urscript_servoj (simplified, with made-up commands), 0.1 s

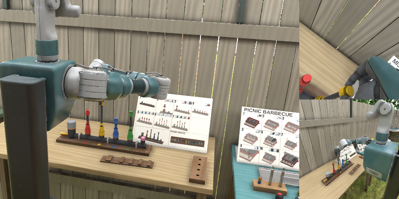R joints 78 34 -80 115 46 -90 78, 527 -14 249, -1 0 -100, 100 0 -1, 7, tips 15 30 124, 16 60 125, 6 45 63, -10 43 56, -22 41 51. Torso joints 820. Base. Camera -869 -568 745, 93 20 -30, 22 -97 5
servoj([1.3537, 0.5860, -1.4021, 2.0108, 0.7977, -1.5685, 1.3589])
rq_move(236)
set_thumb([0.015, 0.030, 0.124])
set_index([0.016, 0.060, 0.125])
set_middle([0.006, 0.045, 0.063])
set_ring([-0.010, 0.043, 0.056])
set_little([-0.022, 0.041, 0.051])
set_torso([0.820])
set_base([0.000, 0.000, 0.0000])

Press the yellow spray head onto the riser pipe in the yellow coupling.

servoj([1.3497, 0.5824, -1.4064, 2.0053, 0.7992, -1.5715, 1.3558])
rq_move(255)
set_thumb([0.018, 0.056, 0.113])
set_index([0.021, 0.034, 0.113])
set_little([-0.021, 0.041, 0.051])
